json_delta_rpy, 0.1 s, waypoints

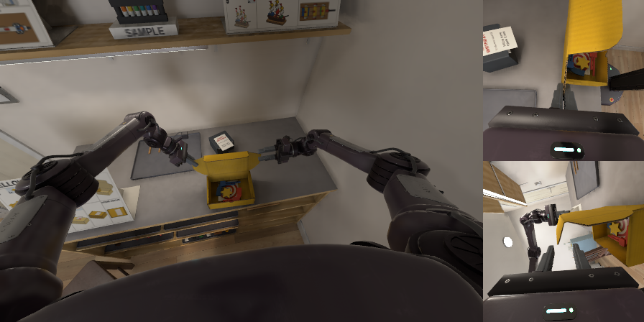R 543 -160 1043, 1 99 -10, -16 -10 -98, 36. L 587 139 980, -8 -53 -85, -100 1 9, 3. Base. Head -9 54. Camera 130 -12 1605, 57 -9 -82, -15 -99 0

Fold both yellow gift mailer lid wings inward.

{"right": {"position": {"x": 3.6, "y": -5.5, "z": 1.1}, "rotation": {"roll": -6.6, "pitch": -12.2, "yaw": 9.5}}, "left": {"position": {"x": 0.1, "y": 0.4, "z": 0.2}, "rotation": {"roll": -0.3, "pitch": 0.2, "yaw": 0.8}, "grip": 0.04}, "base": {"forward": 0.2, "left": 0.0, "turn_left": 0.0}, "head": {"pan": -0.2, "tilt": -0.2}}
